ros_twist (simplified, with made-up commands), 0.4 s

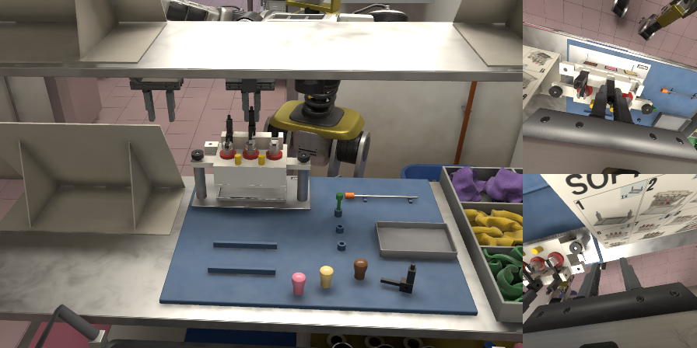R 493 -205 1111, 0 0 -100, 34 -94 0, 36. L 384 -26 1094, 2 1 -100, -35 94 1, 13. Base. Camera 1380 448 1637, -77 -35 -54, -40 91 -2

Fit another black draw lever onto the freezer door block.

right_twist: {linear: {x: 0.000, y: 0.000, z: 0.000}, angular: {x: 0.00, y: 0.00, z: 0.00}}
right_gripper: {position: 0.036}
left_twist: {linear: {x: 0.000, y: 0.000, z: -0.011}, angular: {x: 0.00, y: 0.00, z: -0.06}}
left_gripper: {position: 0.000}
cmd_vel: {linear: {x: 0.000, y: 0.000}, angular: {z: 0.000}}
